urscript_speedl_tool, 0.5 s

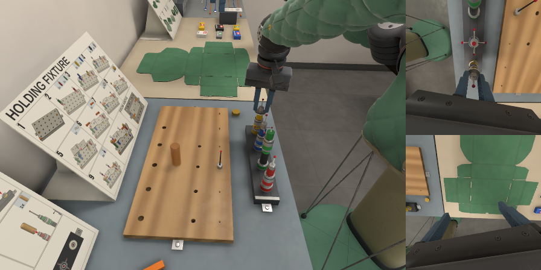R 54 243 984, 0 100 0, -22 0 98, 110. L 172 411 576, 0 100 0, -96 0 27, 21. Base. Camera 516, 0 67 74, 100 -1 0

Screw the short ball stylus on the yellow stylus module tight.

speedl(in_tool([0.000, 0.000, 0.000, 0.00, 0.00, 0.00]), a=5) # right
rq_move(0) # right
speedl(in_tool([-0.001, 0.000, -0.001, 0.01, 0.00, 0.16]), a=5) # left
rq_move(255) # left
set_base([0.000, 0.000, 0.000])
